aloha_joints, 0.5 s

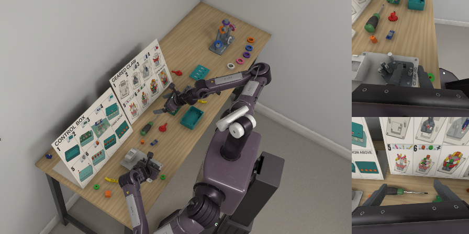R joints 52 104 -76 131 -23 -25 -75, 460 -389 149, 71 -3 -71, -4 -100 0, 110. L joints 32 29 -53 105 -67 -14 -143, 359 -78 59, -10 -71 -70, -99 15 0, 34. Torso joints 730. Base. Camera 130 810 1674, 12 -60 -79, -93 -35 13
[0.556, 0.498, -0.925, 1.834, -1.167, -0.243, -2.498, 0.31, 0.907, 1.821, -1.330, 2.278, -0.393, -0.441, -1.311, 1.00, 0.730, 0.000, 0.000, 0.000]

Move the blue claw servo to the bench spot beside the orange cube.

[0.570, 0.581, -0.837, 1.986, -1.210, -0.244, -2.315, 0.31, 0.907, 1.822, -1.329, 2.280, -0.394, -0.443, -1.310, 1.00, 0.730, 0.000, 0.000, 0.000]
